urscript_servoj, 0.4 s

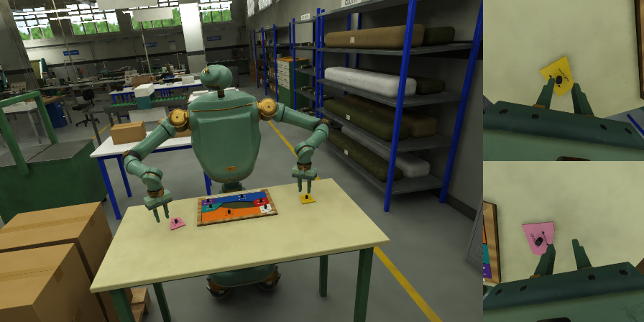R joints 41 58 -45 105 101 -112 43, 427 -352 59, -1 0 -100, 48 -87 0, 34. L joints 35 67 -48 118 98 -104 38, 368 343 56, 0 0 -100, -63 -78 -1, 34. Torso joints 368. Base. Camera 1559 -68 768, -92 9 -39, 13 99 -9
servoj([0.7159, 1.0185, -0.7858, 1.8239, 1.7653, -1.9557, 0.7429]) # right
rq_move(177) # right
servoj([0.6178, 1.1728, -0.8319, 2.0662, 1.7045, -1.8202, 0.6589]) # left
rq_move(177) # left
set_torso([0.368])
set_base([0.000, 0.000, 0.0000])

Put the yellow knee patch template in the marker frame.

servoj([0.7162, 1.0185, -0.7862, 1.8244, 1.7653, -1.9563, 0.7438]) # right
servoj([0.5776, 1.1740, -0.8291, 2.0182, 1.6551, -1.7532, 0.6590]) # left
